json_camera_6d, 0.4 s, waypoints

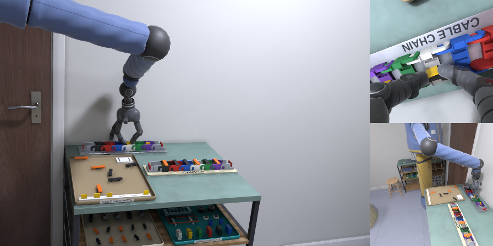R -269 79 1959, -4 88 48, -99 -9 8, 48, tips 0 -16 176, 15 18 179, -15 91 178. Base. Camera 717, 10 -95 -29
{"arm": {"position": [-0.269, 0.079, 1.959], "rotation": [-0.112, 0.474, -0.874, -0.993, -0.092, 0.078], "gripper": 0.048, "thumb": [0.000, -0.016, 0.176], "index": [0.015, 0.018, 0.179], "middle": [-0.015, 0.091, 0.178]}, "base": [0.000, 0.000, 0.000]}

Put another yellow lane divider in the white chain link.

{"arm": {"position": [-0.270, 0.081, 1.961], "rotation": [-0.112, 0.474, -0.873, -0.993, -0.092, 0.077], "gripper": 0.033, "thumb": [0.000, -0.009, 0.174], "index": [0.015, 0.007, 0.175], "middle": [-0.015, 0.091, 0.178]}, "base": [0.000, 0.000, 0.000]}
